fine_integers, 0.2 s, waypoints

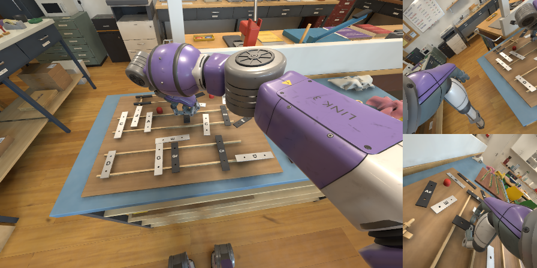R 566 -8 36, 0 0 -100, -2 -100 0, 10, tips 18 29 107, 18 63 108, 6 44 65, -10 41 58. L 353 444 262, 0 0 -100, -100 0 0, 96, tips 15 12 123, 21 -106 124, 4 -106 125, -13 -107 122. Base. Head -8 52. Camera 171 -11 412, 61 -9 -79, -14 -99 0
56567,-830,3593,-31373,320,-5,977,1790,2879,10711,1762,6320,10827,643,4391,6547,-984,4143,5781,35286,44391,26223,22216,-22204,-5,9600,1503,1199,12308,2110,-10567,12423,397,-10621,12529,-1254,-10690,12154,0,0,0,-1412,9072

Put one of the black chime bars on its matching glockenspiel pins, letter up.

56566,-1537,3893,-31456,176,29,0,1795,3685,10384,1894,5537,10485,643,4390,6394,-981,4136,5794,35281,44390,26226,22220,-22201,-10,9600,1502,1199,12308,2111,-10566,12424,396,-10620,12530,-1255,-10690,12154,-33,-19,0,-1445,9018
